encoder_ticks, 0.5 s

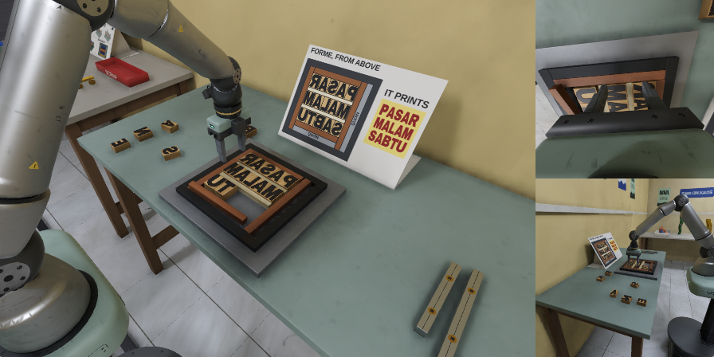R joints -3 33 8 99 -5 48 -77, 562 78 78, 0 0 -100, 100 -1 0, 62. Torso joints 484. Base. Camera 112 -468 587, 56 51 -66, 67 -74 -1
2016,2420,2134,3180,1986,2598,1175,62,484,0,0,2048

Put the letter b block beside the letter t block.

1943,2599,2124,2849,1984,2748,1214,62,484,0,0,2048
